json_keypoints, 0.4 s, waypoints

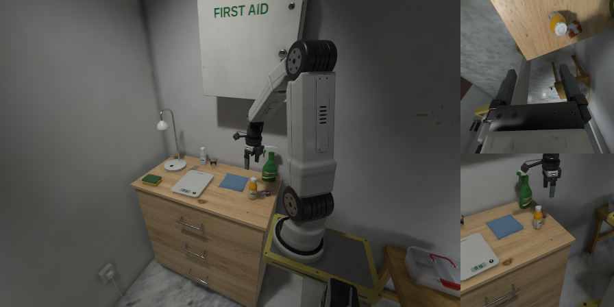R 330 -280 1066, 0 0 -100, -27 -96 0, 68. Camera 146 396 1475, 35 -82 -46, -92 -39 0
{"arm": {"points": [330.1, -279.9, 1186.4, 342.0, -237.5, 1066.4, 318.0, -322.2, 1066.4]}}

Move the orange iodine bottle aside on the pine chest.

{"arm": {"points": [332.9, -308.2, 1148.2, 365.9, -279.0, 1028.2, 299.6, -336.9, 1028.1]}}
